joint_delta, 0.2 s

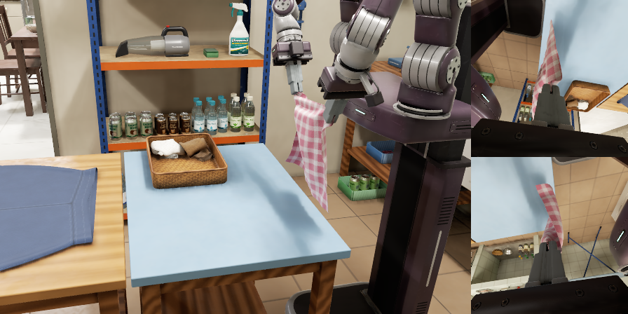R joints -16 5 9 134 -125 -38 59, 307 -1 1102, -2 52 -85, -100 -1 1, 2. L joints 27 7 10 129 -148 -53 39, 309 211 1098, 0 -47 -88, 100 0 0, 2. Torso joints 776. Base. Camera 756 1064 1398, -24 -89 -40, -97 25 3

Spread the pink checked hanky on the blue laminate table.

R460491499526481518553501 L519486506525466505508498 B500500500
